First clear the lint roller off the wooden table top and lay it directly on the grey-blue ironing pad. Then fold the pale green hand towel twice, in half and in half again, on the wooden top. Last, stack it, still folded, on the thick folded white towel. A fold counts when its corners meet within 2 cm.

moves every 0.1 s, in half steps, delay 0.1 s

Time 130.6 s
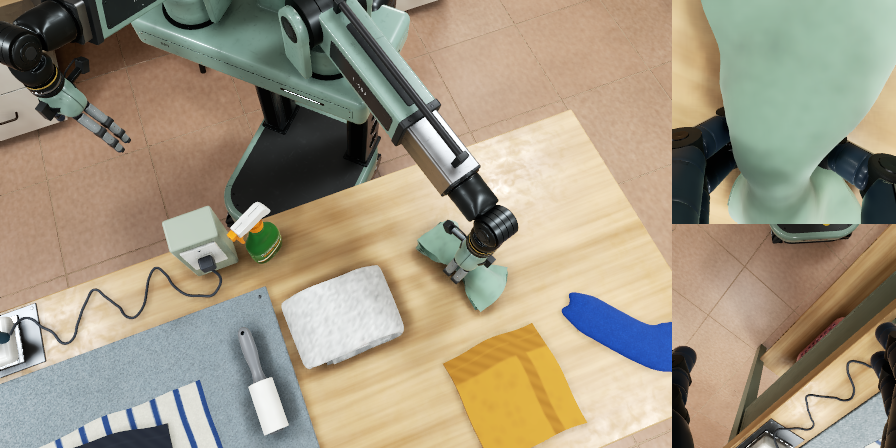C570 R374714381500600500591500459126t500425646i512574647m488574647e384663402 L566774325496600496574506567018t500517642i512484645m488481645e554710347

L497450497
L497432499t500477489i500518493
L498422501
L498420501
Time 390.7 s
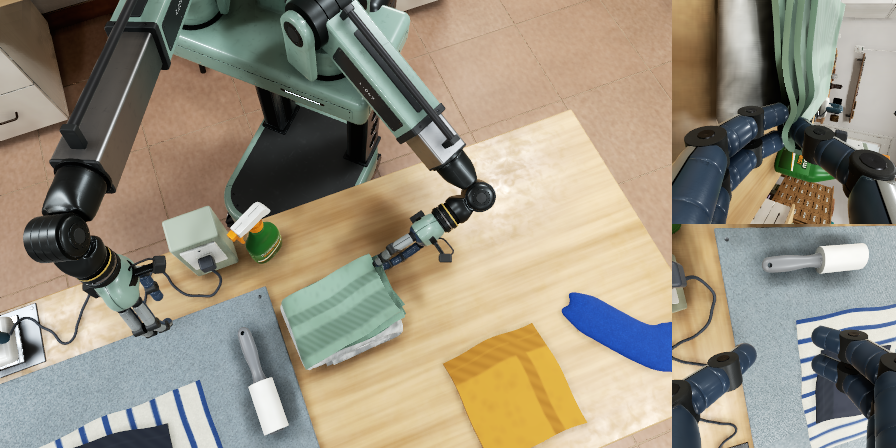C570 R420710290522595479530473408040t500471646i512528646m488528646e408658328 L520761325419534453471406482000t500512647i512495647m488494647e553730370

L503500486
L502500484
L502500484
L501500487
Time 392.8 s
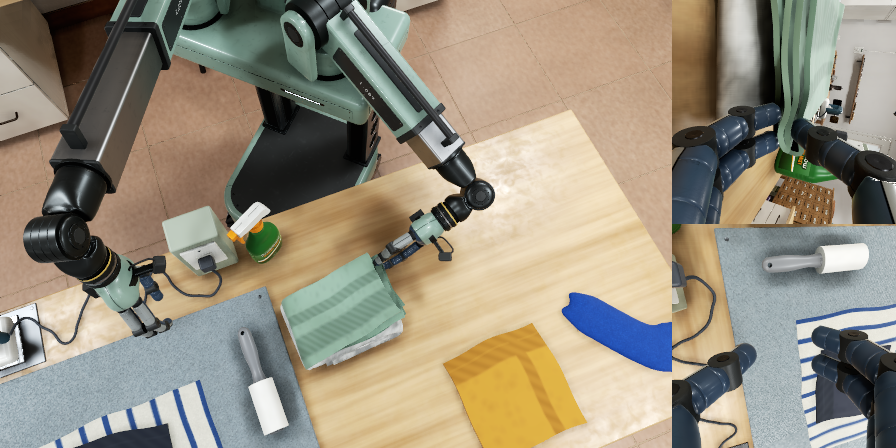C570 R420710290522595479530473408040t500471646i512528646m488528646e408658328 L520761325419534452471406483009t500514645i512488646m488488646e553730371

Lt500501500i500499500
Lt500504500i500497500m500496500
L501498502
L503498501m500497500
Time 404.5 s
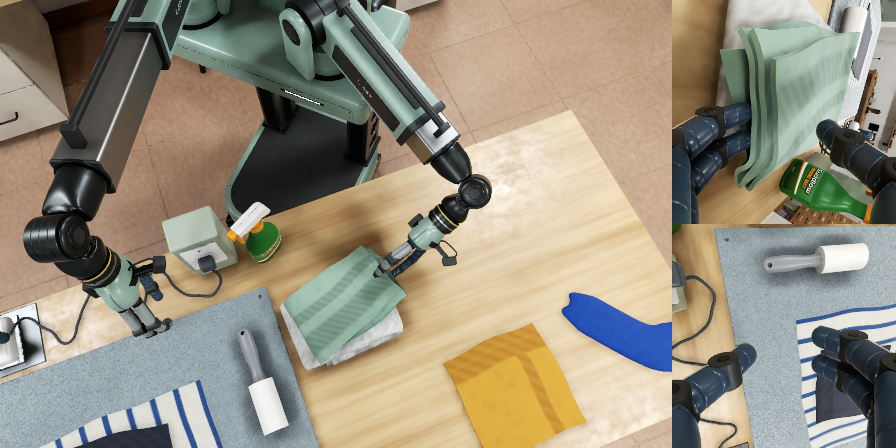C570 R420710290522595479530473408040t500471646i512528646m488528646e408658328 L522756319432555451455416469047t500532646i512469647m488469647e548716367

L529494514496498506500
L544502513493496509500
L552508507492496512500
L552518495490494513500
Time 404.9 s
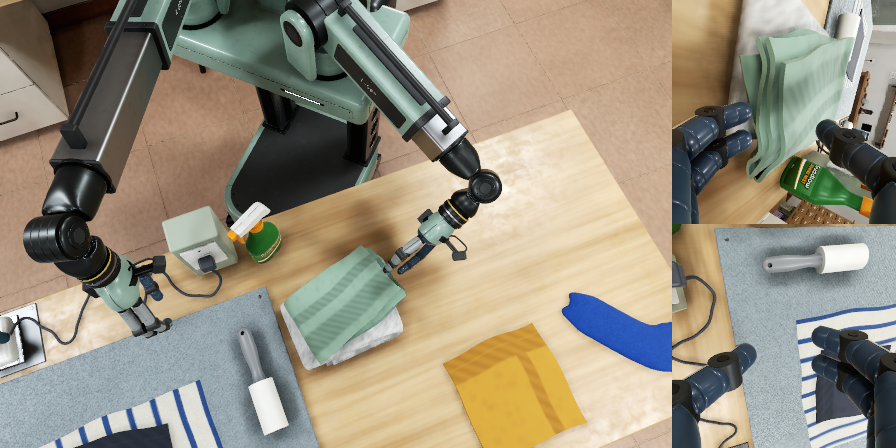C570 R420710290522595479530473408040t500471646i512528646m488528646e408658328 L528755321431551449459414470046t500532646i512469647m488469647e552717370

L545524482490494513500
L526526479491496510500
L512520480493496509500
L501512487
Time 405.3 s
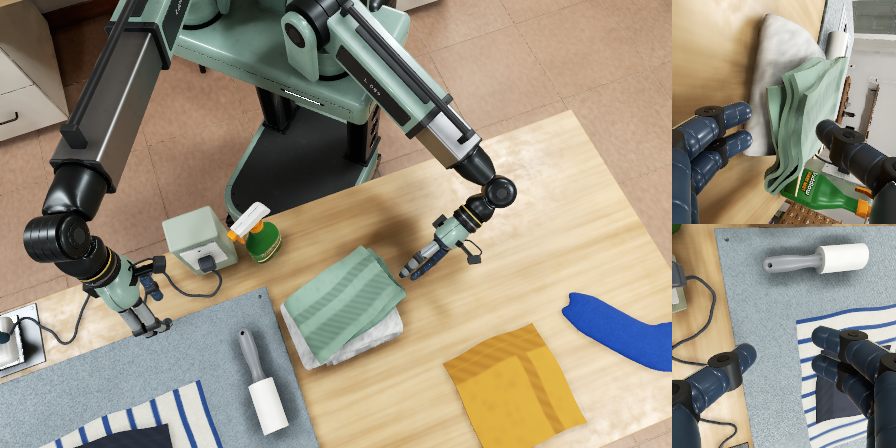C570 R421710290522595479530473408040t500471646i512528646m488528646e408658328 L535759318429543444466410474046t500532646i512469647m488469647e560724369

hold
hold
hold
L489508494
L477516485
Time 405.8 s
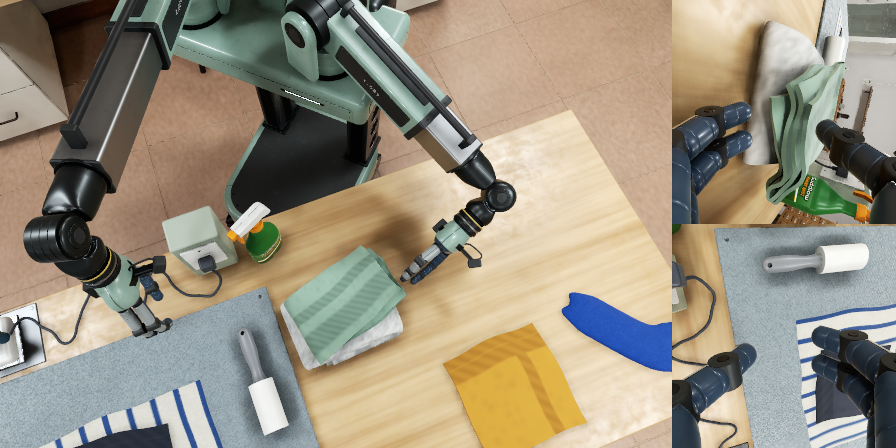C570 R421710290522595479530473408040t500471646i512528646m488528646e408658328 L535761317429541443468409475046t500532646i512469647m488469647e561727368

L469516480
L469506480t500495500i500505500m500505500
L472496483
L476490484t500495500i500505500m500505500
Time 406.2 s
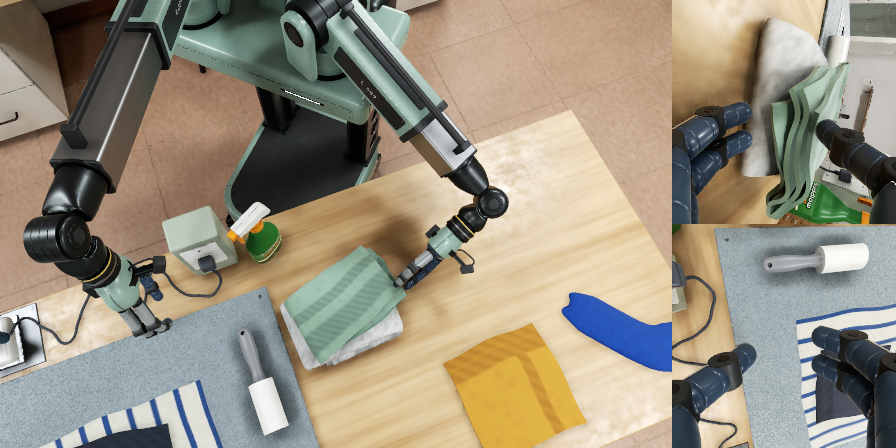C570 R421710290522595479530473408040t500471646i512528646m488528646e408658328 L531763314429541443468409475045t500532646i512469647m488469647e558729366

L480488488t500495500i500505500m500505500
L484486491t500495500i500505500m500505500
L489486494t500495500i500505500m500505500
L494486496t500495500i500505500m500505500
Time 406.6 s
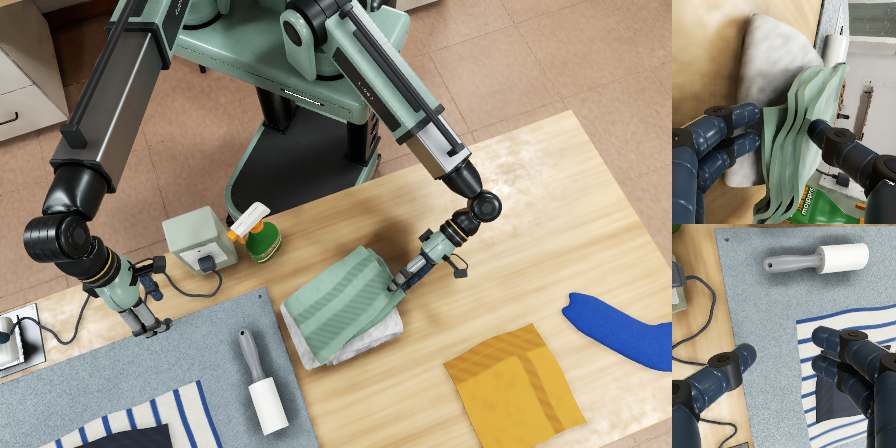C570 R421710290522595479530473408040t500471646i512528646m488528646e408658328 L527762312429541443468409475032t500525646i512475647m488475647e555728364

L497488497t500495500i500505500m500505500
L497490499t500495500i500506500m500505500
L498492501t500494500i500506500m500505500
L501494502t500494500i500506500m500505500
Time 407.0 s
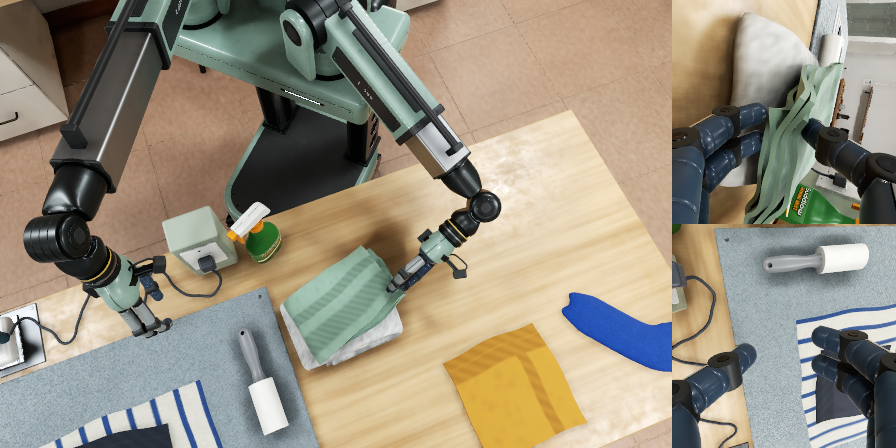C570 R421710290522595479530473408040t500471646i512528646m488528646e408658328 L527760311429541443468409475023t500521646i512480647m488480647e554726364

L501496504t500493499i500507499m500506499
L501498504t500493499i500508499m500506500
L504500505t500493499i500508499m500505500
Lt500498499i500508499m500505500
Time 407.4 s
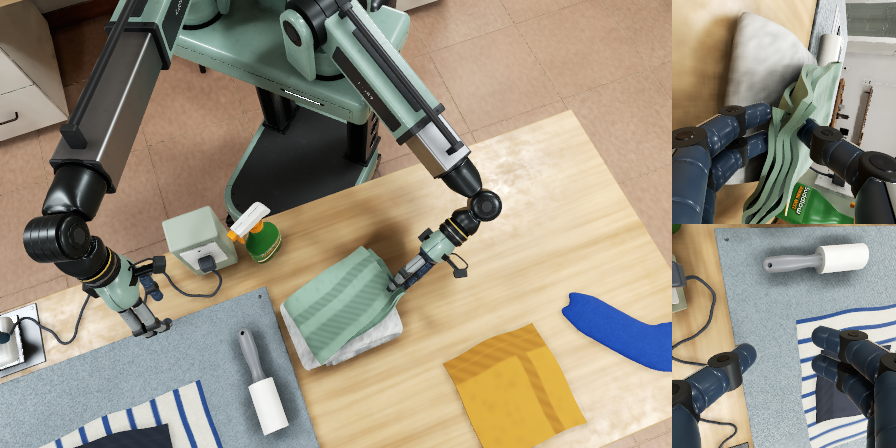C570 R420710290522595479530473408040t500471646i512528646m488528646e408658328 L527759311429541443468409475016t500517646i512483648m488485647e555726364

L503502503i500503499m500506500
L501502502i500503498m500507499
Lm500507499
Lm500507499
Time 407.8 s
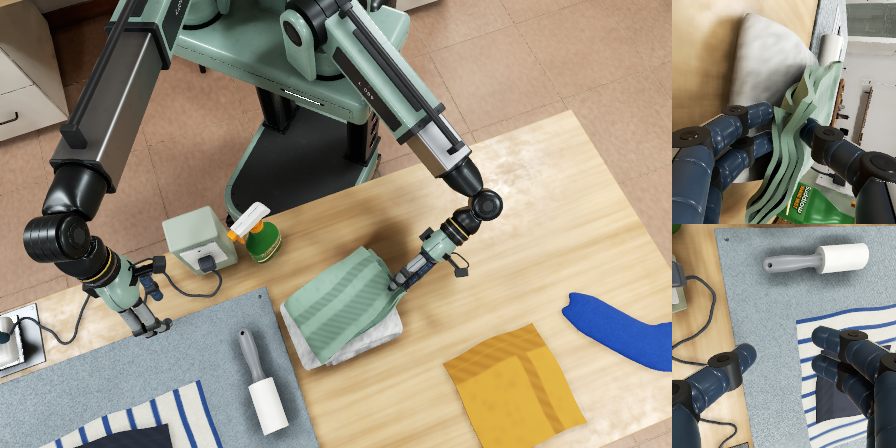C570 R420710290522595479530473408040t500471646i512528646m488528646e408658328 L528760312429541443468409475015t500519647i512484648m488489647e555727365

Lm500507500
Lm500507499
Lm500508499
Lt500493497i500505498m500505497
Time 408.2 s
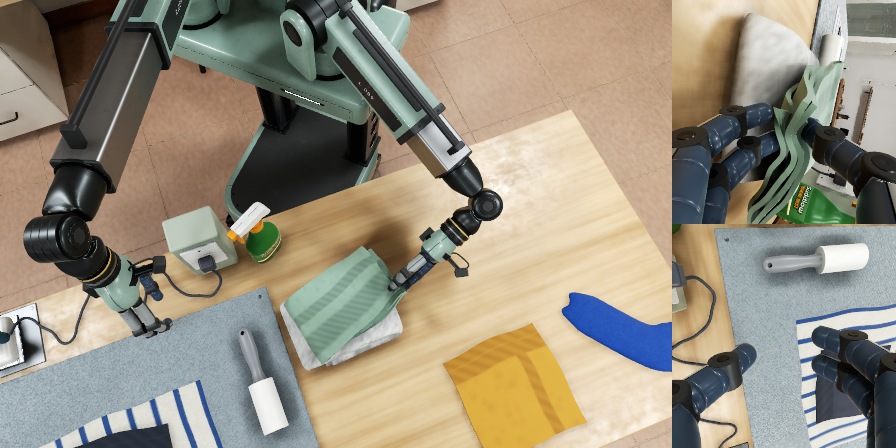C570 R421710290522595479530473408040t500471646i512528646m488528646e408658328 L528760312429541443468409475014t500520647i512483648m488493648e555727365

Lt500488496i500508497m500507496
Lt500484494i500511496m500509495
Li500511496m500510495
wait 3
L500496500500502500500
L502494495501504502500
L504494488501506502500
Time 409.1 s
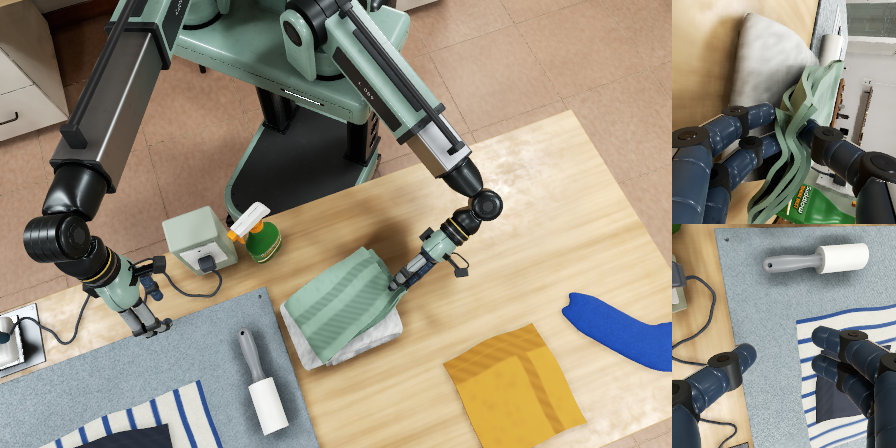C570 R420710290522595479530473408040t500471646i512528646m488528646e408658328 L528760312429541443468409475011t500518646i512485647m488494647e555727364

L505494479501508502500
L506496472498512501500
L506496465498516501500
L504498462499518503500
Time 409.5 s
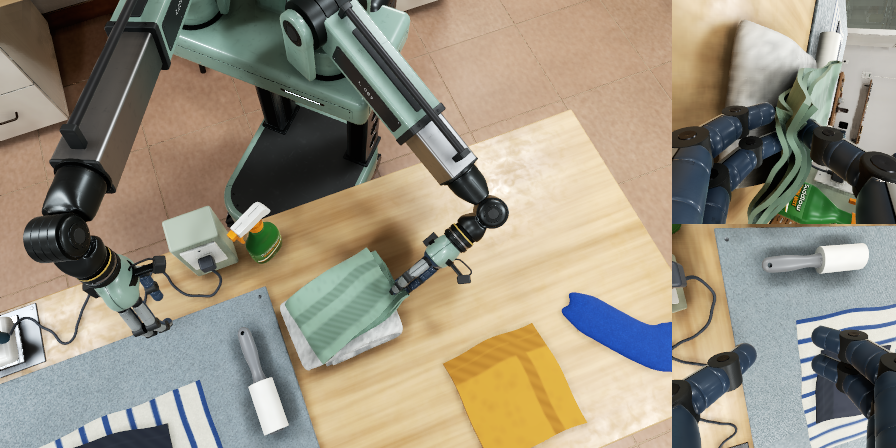C570 R420710290522595479530473408040t500471646i512528646m488528646e408658328 L528759309426540447468408476010t500517646i512485647m488495647e558727360

L502498461499518503500
L501498463499516503500
L500498468498514501500
L500498472498510501500
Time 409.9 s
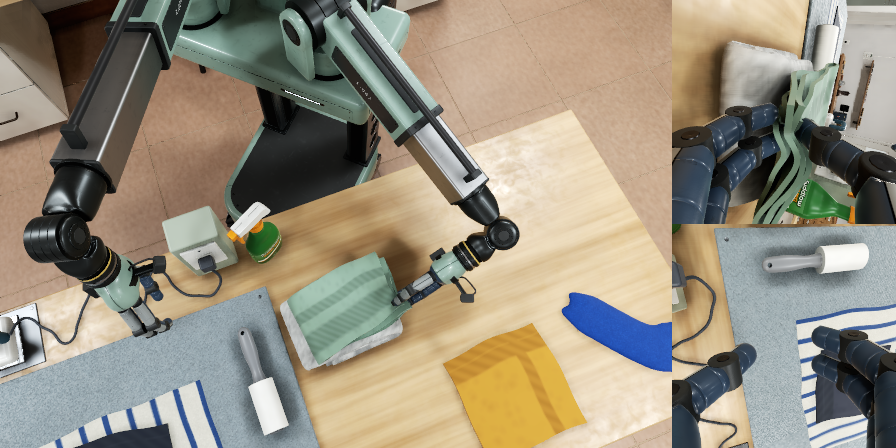C570 R421710290522595479530473408040t500471646i512528646m488528646e408658328 L529759303420538455467408480008t500516646i512488646m488494647e563728349

L500498478498508501500
L499498486
L499498492
hold
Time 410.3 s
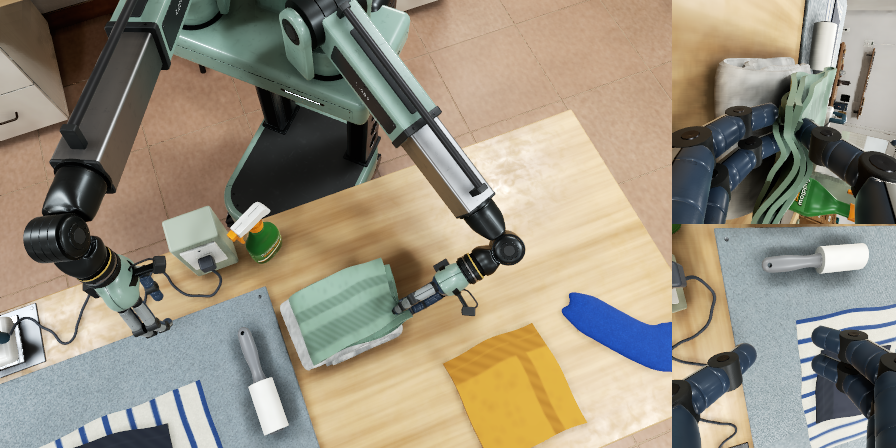C570 R421710290522595479530473408040t500471646i512528646m488528646e408658328 L529759299417538459466407483007t500516646i512488646m488494647e565729343

hold
hold
hold
hold
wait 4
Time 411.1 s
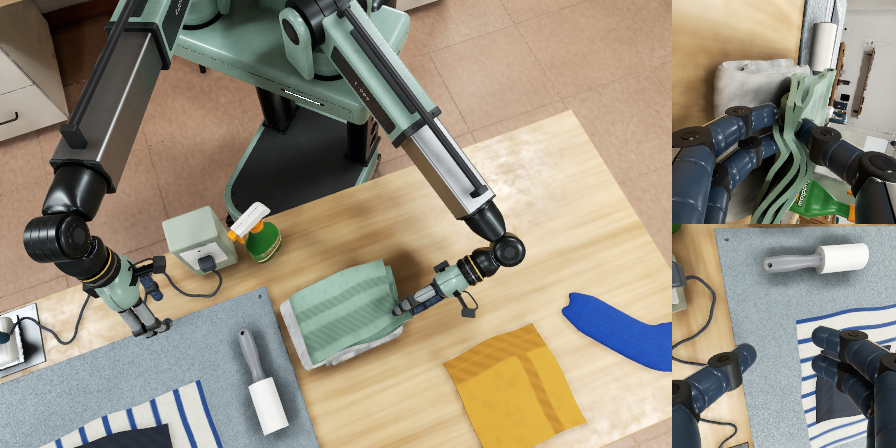C570 R421710290522595479530473408040t500471646i512528646m488528646e408658328 L529759298417538459466407483007t500516646i512488646m488494647e565729342

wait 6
L500500500t500490496i500505498m500507497
L503502501t500499498i500497499m500496499
Lt500509500i500488501m500483500
Lt500512500i500486500m500480499
L498496501t500512500i500486500m500481499
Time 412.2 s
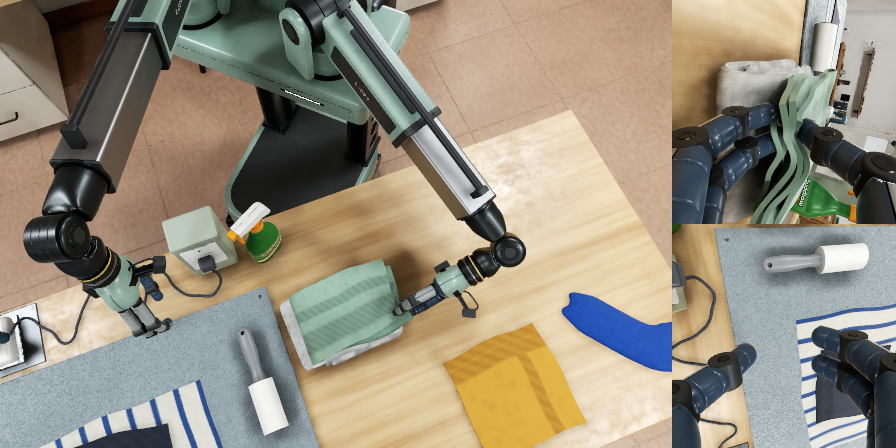C570 R421710290522595479530473408040t500471646i512528646m488528646e408658328 L530760298417538459466407483014t500518645i512484646m488489647e565729342

L498494501t500507500i500492500m500488500
L500496500t500502500m500490501
L501498502i500497501
L505502502i500497501m500493501
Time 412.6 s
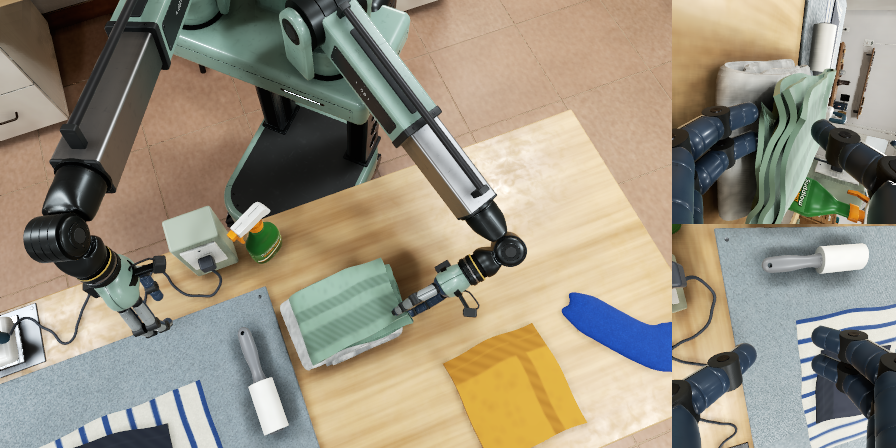C570 R421710290522595479530473408040t500471646i512528646m488528646e408658328 L530759298417538459466407483038t500529645i512473646m488475645e565729342

L509504505
L514506509i500500501
L522506513i500502500m500499501
L531502518m500503500
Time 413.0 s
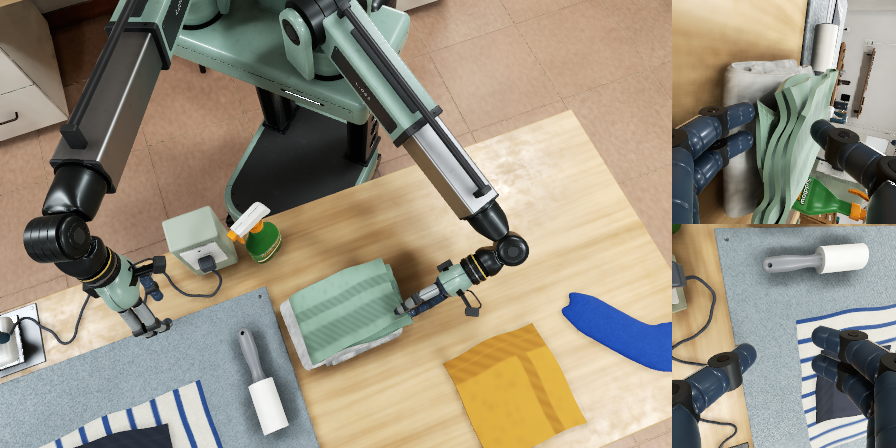C570 R421710290522595479530473408040t500471646i512528646m488528646e408658328 L532760299417538459466407483041t500528645i512471647m488469646e567730343

L538498520m500504500
L541492522m500504500
L539488521500502500500
L527490515
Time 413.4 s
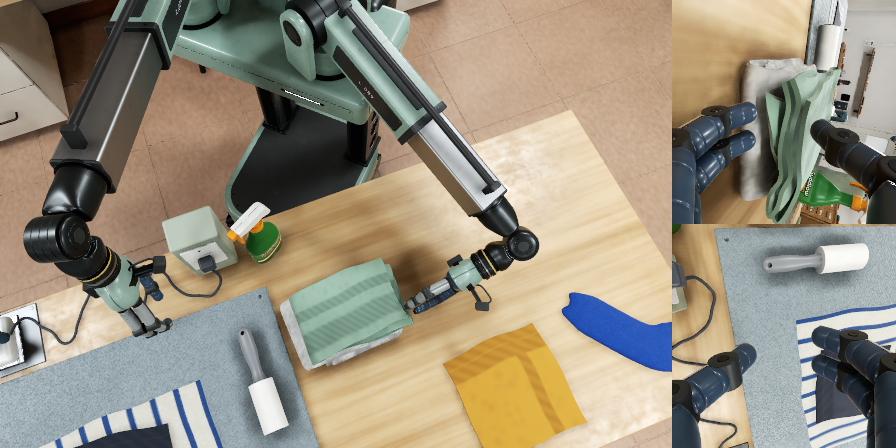C570 R421710290522595479530473408040t500471646i512528646m488528646e408658328 L538761302417538459466407483039t500528645i512473647m488472647e572730345

hold
L503496503
hold
hold
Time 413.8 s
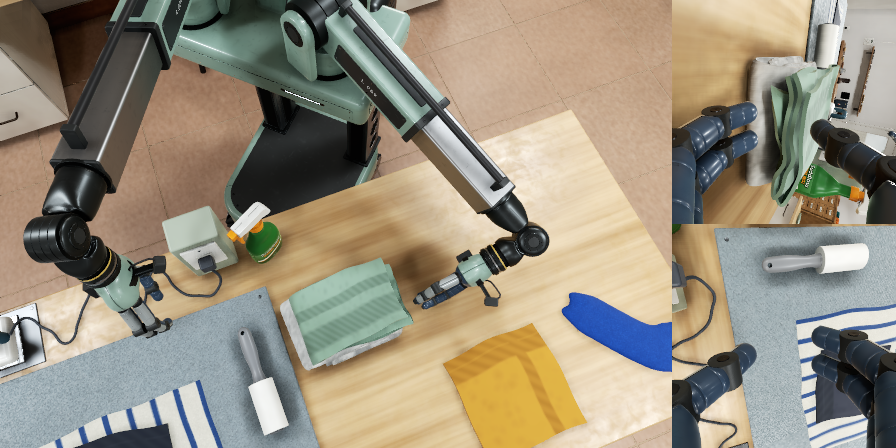C570 R421710290522595479530473408040t500471646i512528646m488528646e408658328 L541760304417538459466407483038t500528645i512473647m488473647e575729346

hold
L499492503499504496500t500511500i500489500m500489500
L501484504496510491500
L503474507494518485500
L504464509492524480500
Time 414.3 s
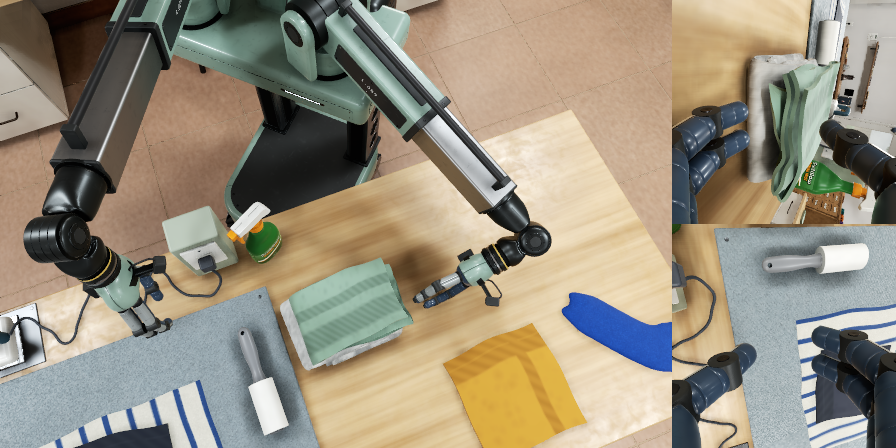C570 R421710290522595479530473408040t500471646i512528646m488528646e408658328 L542758304417540461463408486055t500537645i512465647m488465647e576728346

L504456511490530474500
L505454513489534472500
L503452512488536470500
L497454510488536470500
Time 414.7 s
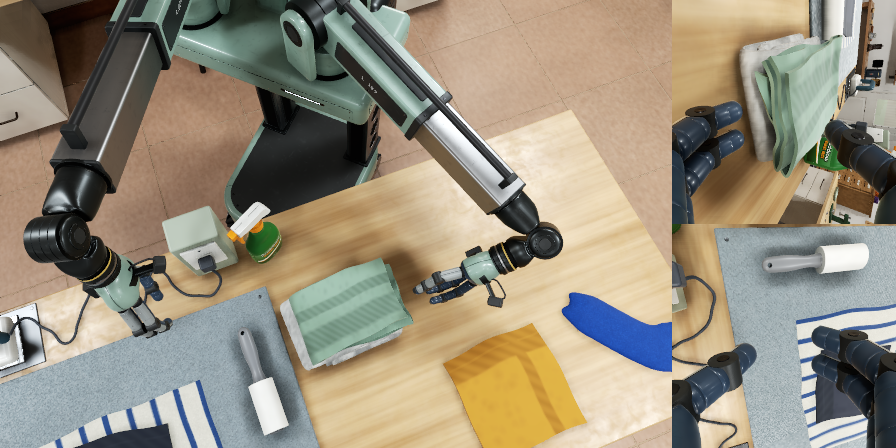C570 R421710290522595479530473408040t500471646i512528646m488528646e408658328 L543752307418550473448414499059t500539645i512462647m488462647e576718342

L485458506488536470500
L471462503488536470500
L456468498488536470500
L446470493488536470500
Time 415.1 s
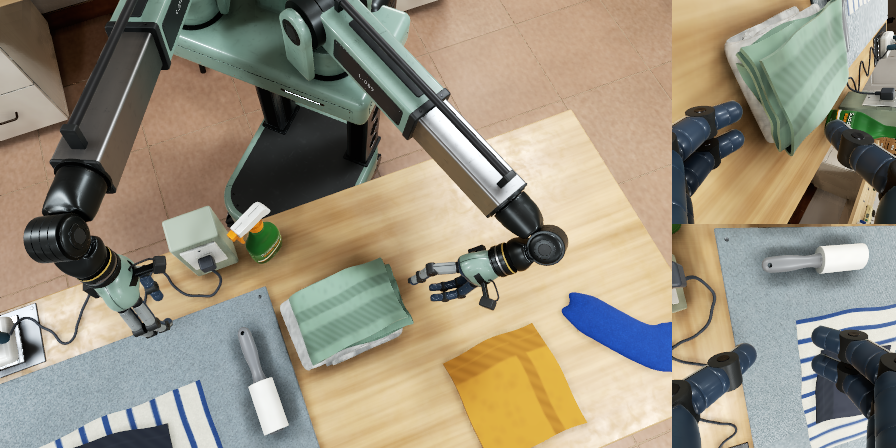C570 R421710290522595479530473408040t500471646i512528646m488528646e408658328 L540745308423563486436425517060t500539645i512462647m488462647e572706336

L441474491488536470500
L436474491488536470500
L436474491488534470500
L437474493488534470500
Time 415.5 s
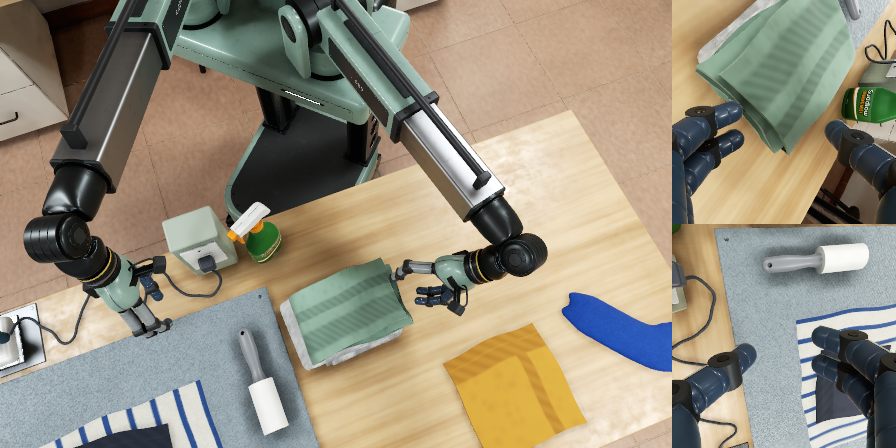C570 R421710290522595479530473408040t500471646i512528646m488528646e408658328 L531741306434575497429439536060t500539645i512462647m488462647e559696330

L437476493486534471500
L436478491486536471500
L434482490489536472500
L433486488488536470500
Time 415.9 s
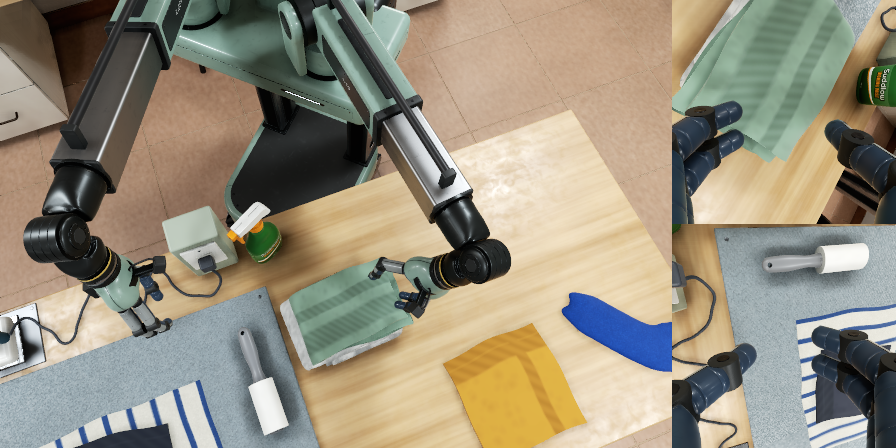C570 R420710290522595479530473408040t500471646i512528646m488528646e408658328 L520738305448586503429455555060t500539645i512462647m488462647e544688327

L430492487488534470500
L428498486488534470500
L425504484488534470500
L422510483488536470500
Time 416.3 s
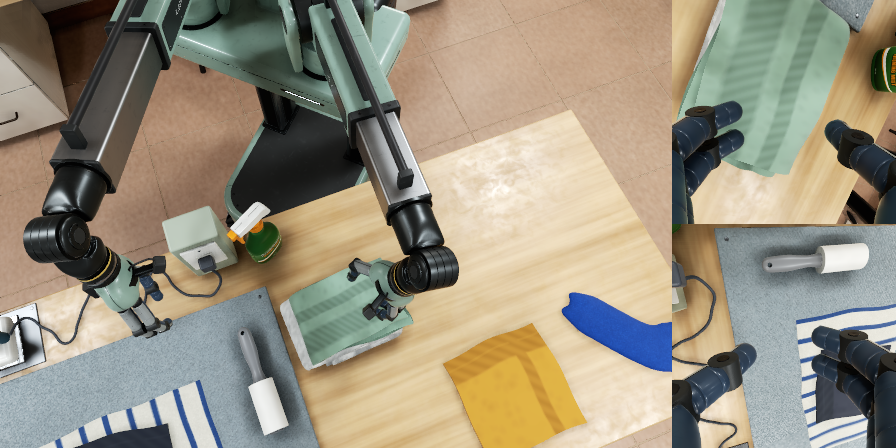C570 R420710290522595479530473408040t500471646i512528646m488528646e408658328 L509737303465594506436471571060t500539645i512462647m488462647e526683323

L422512483488536470500
L422512483488536470500
L422512483488534470500
L424512483487534473500
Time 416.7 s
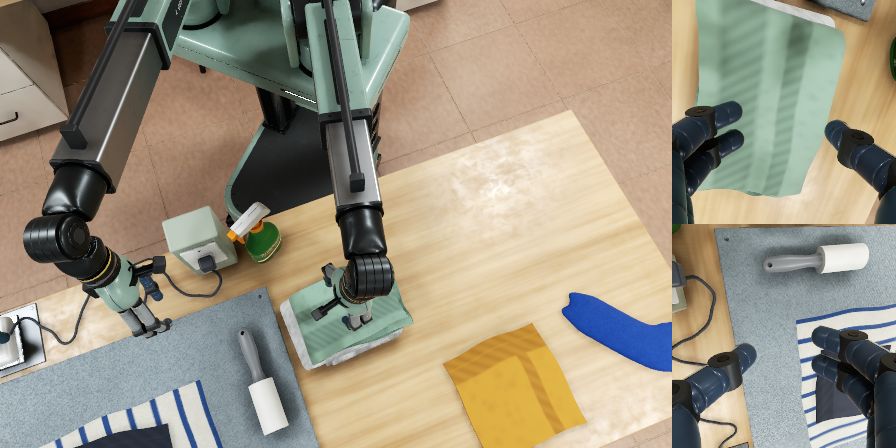C570 R420710290522595479530473408040t500471646i512528646m488528646e408658328 L496740299484599505449487585060t500539645i512462647m488462647e506682321

L434518485489530477500
L446524489492524480500
L465534494495514487500
L482538498
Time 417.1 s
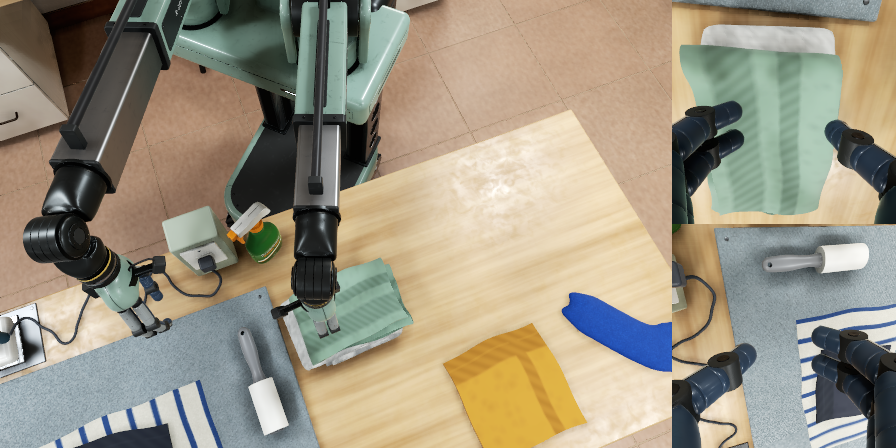C570 R420710290522595479530473408040t500471646i512528646m488528646e408658328 L486744297498600501463498593060t500539645i512462647m488462647e489684321

L494530500
hold
hold
hold
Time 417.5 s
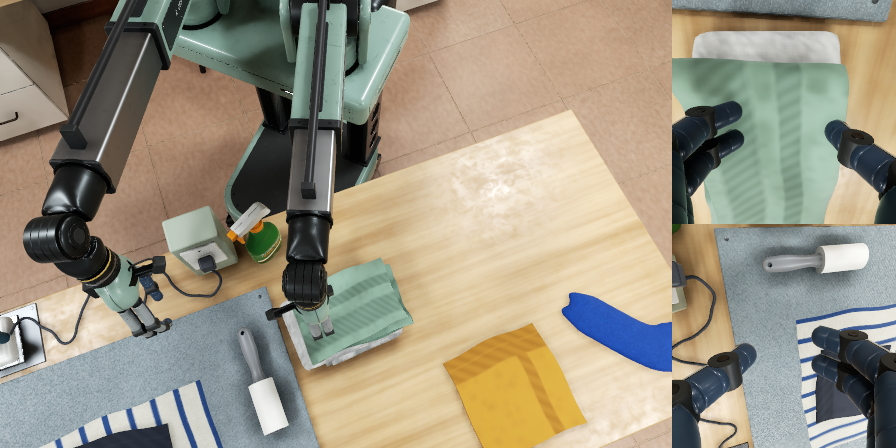C570 R420710290522595479530473408040t500471646i512528646m488528646e408658328 L485748297500600500465500594060t500539645i512462647m488462647e486688322

hold
L501508502
L501518502
L501526502
L500526500
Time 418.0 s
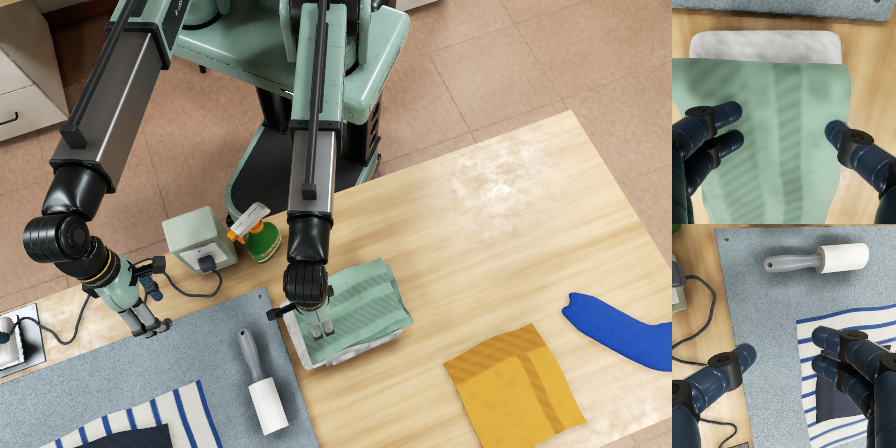C570 R420710290522595479530473408040t500471646i512528646m488528646e408658328 L485750297500600500465500594060t500539645i512462647m488462647e486690322

L500518500
hold
hold
hold
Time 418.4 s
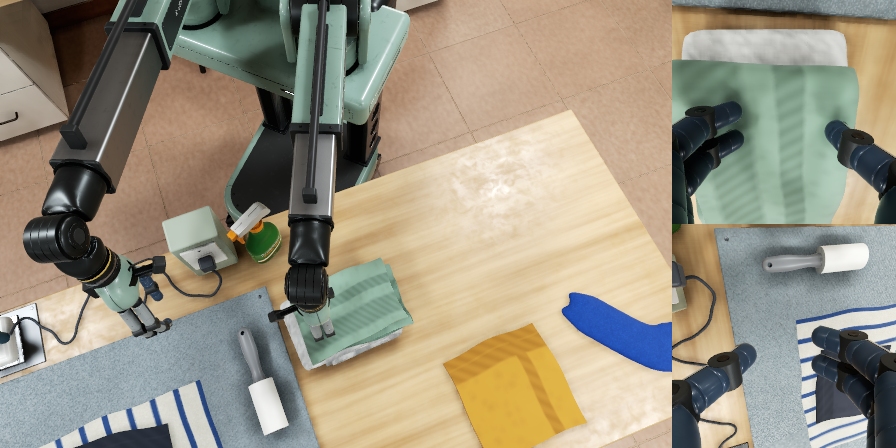C570 R420710290522595479530473408040t500471646i512528646m488528646e408658328 L485754297500600500465500594060t500539645i512462647m488462647e486693322

L500498500499502498500
L498502501
L498508501
L499508503
L501506502
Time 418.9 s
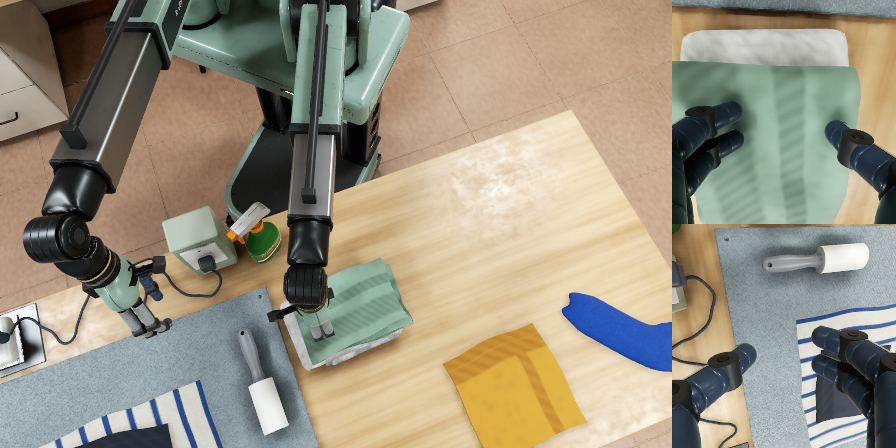C570 R420710290522595479530473408040t500471646i512528646m488528646e408658328 L485754297500600500466500594060t500539645i512462647m488462647e486693322

L501504502
hold
L500502500
L498502501
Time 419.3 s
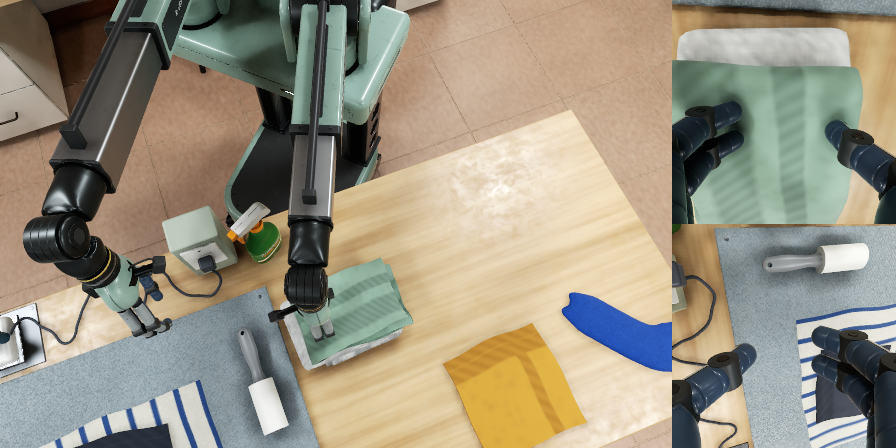C570 R420710290522595479530473408040t500471646i512528646m488528646e408658328 L485755297500600500466500594060t500539645i512462647m488462647e486694322

hold
hold
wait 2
L500502500i500500499
hold
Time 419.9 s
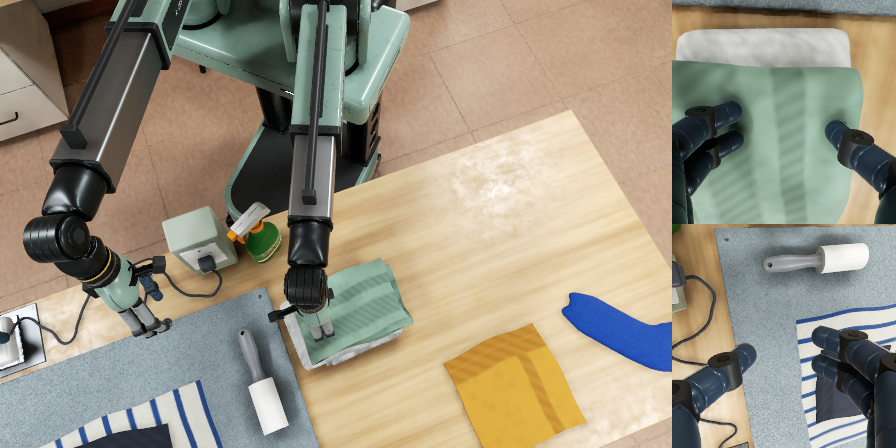C570 R420710290522595479530473408040t500471646i512528646m488528646e408658328 L485756297500600500466500594060t500539645i512462647m488462647e486695322

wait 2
Lm500499500
hold
L498502501
L496502500i500500501
L493500498
L490500497
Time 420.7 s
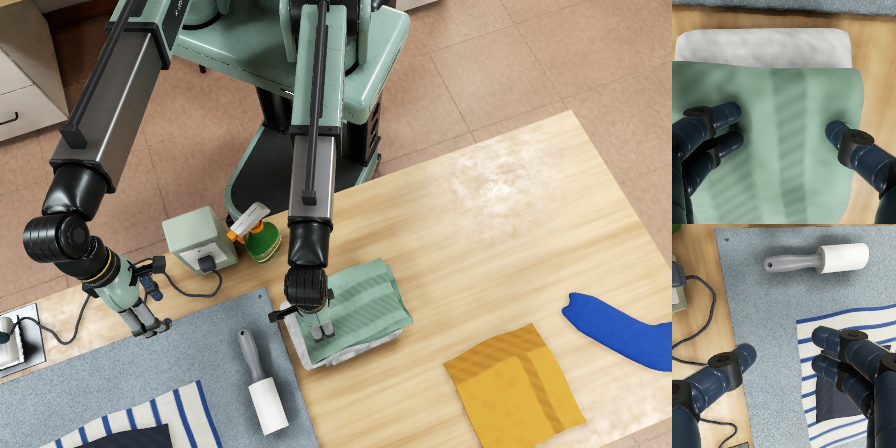C570 R420710290522595479530473408040t500471646i512528646m488528646e408658328 L485756297500600500466500594060t500539645i512462646m488462647e486695322

L488500496
L485500495
L485500495
L488500496501500502500
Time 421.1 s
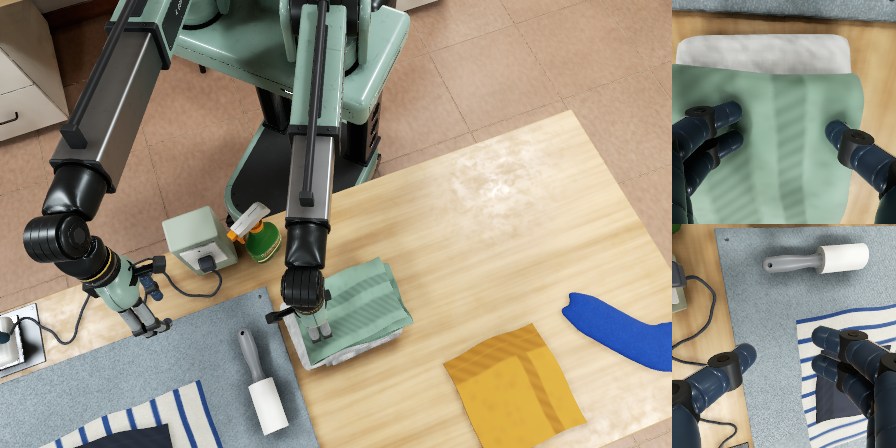C570 R420710290522595479530473408040t500471646i512528646m488528646e408658328 L483756296501600500465500594060t500539645i512462647m488462647e485695321

L490500497
hold
hold
hold
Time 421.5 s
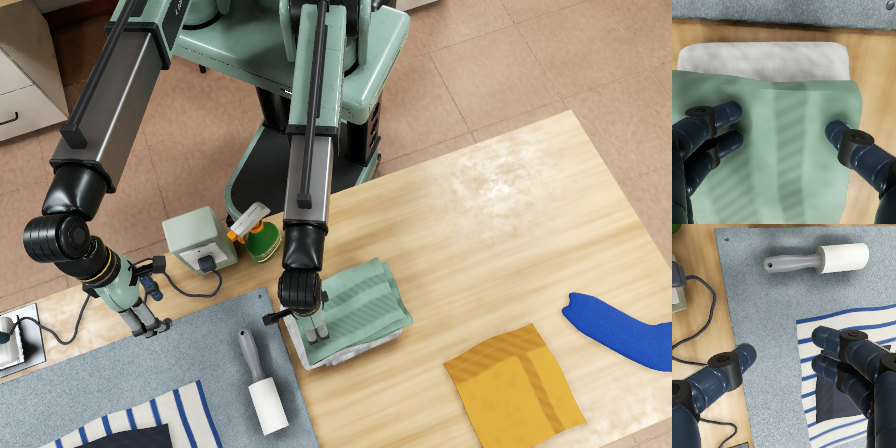C570 R420710290522595479530473408040t500471646i512528646m488528646e408658328 L482757295500600500465500594060t500539645i512462647m488462647e484695321

L498500501500500500500t500500501
L501500502
L506500504
L510500505
L513500506
L513500506i500500499
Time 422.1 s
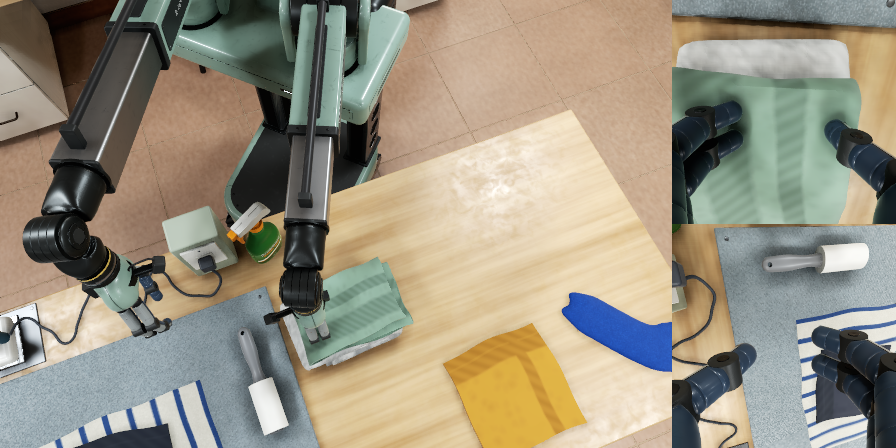C570 R420710290522595479529473408040t500471646i512528646m488528646e408658328 L483757296500600500465500594060t500539646i512462647m488462647e484695321

L510500505t500501499
L508500503
hold
hold
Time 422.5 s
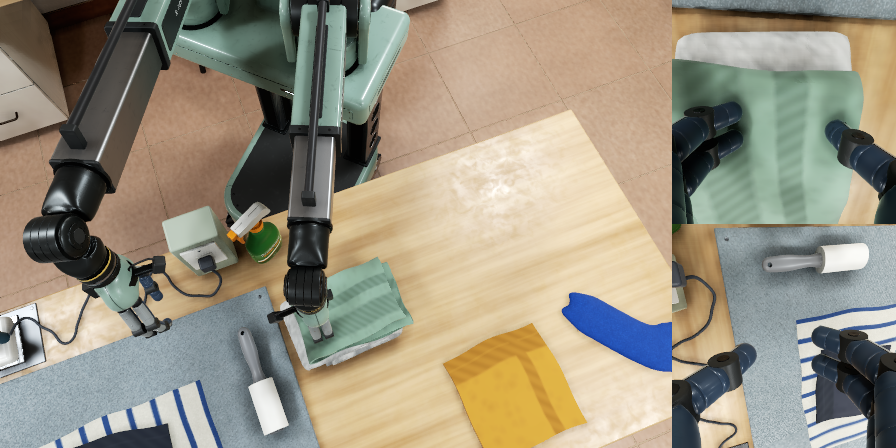C570 R420710290522595479530473408040t500471646i512528646m488528646e408658328 L484757296500600500465500594060t500539645i512462646m488462647e486695322

hold
L501484502i500500501
L501470502
L501458502
L501458502
